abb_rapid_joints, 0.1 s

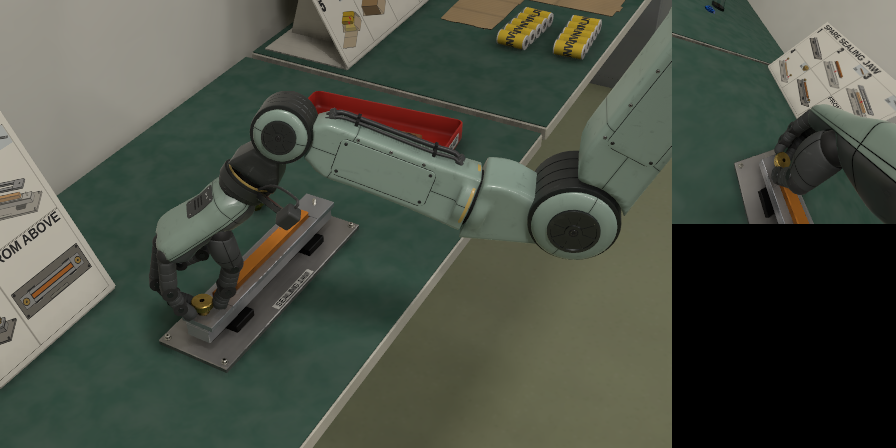R joints -35 18 90 13 -74 -21, 539 402 924, 0 0 -100, 55 84 0, 20, tips 19 36 148, 31 75 150, 8 76 150, -13 52 68. Torso joints 740. Camera -263 871 1737, 60 -52 -61, -68 -74 -4
MoveAbsJ [-35.3,18.5,90.2,13.2,-74.0,-21.1], vmax, fine, tool0;
g_MoveTo 20.1;
Set_thumb [18.8,36.3,148.2];
Set_index [30.8,75.0,150.1];
Set_middle [7.6,76.1,149.9];
Set_ring [-13.4,51.5,68.3];
Set_torso [739.7];

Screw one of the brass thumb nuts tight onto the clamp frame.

MoveAbsJ [-36.5,17.7,91.2,9.1,-73.0,-14.5], vmax, fine, tool0;
g_MoveTo 4.7;
Set_thumb [20.8,43.3,146.2];
Set_index [29.8,72.0,149.1];
Set_middle [7.6,72.1,147.9];
Set_ring [-13.4,51.5,68.4];
